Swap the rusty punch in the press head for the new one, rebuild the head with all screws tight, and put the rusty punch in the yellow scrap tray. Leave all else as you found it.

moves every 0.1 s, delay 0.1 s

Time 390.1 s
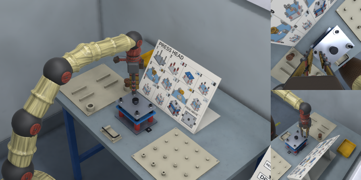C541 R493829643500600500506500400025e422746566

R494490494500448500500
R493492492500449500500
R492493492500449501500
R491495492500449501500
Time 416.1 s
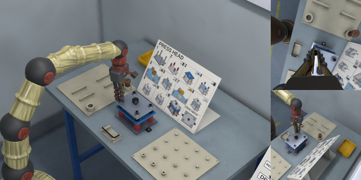C541 R477833630500600501555499584009e409736554

R499498498500558500500
R499498498500558500500
R499498498500558500500
R499498498500559500500
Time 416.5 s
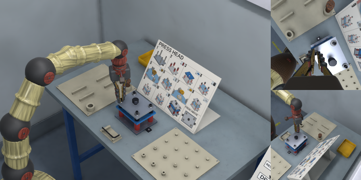C541 R478833630501600500599499512009e409736554

R499498498500558500500
R499498498500558501500
R499498498500558501500
R499498498500558500500
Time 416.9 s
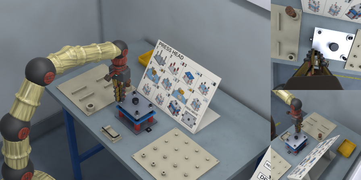C541 R478833629500600500573500432009e409736554

R499498498500558500500
R499499498500558500500
R499499499500558500500
R499498499500558500500
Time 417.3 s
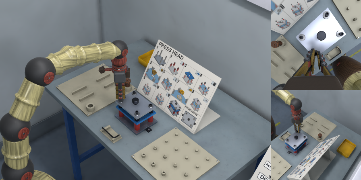C541 R477833629500600500495500400009e409736553

R499498499500558500500
R499498499500558500500
R499498499500558500500
R499498499500558500500
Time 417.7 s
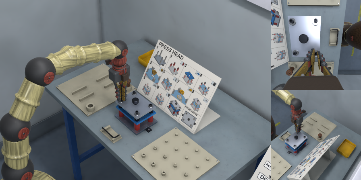C541 R477833629500600500420500440009e409736554

R499498499500558500500
R499498499500558500500
R500498499500554500512
R500498498500535500500
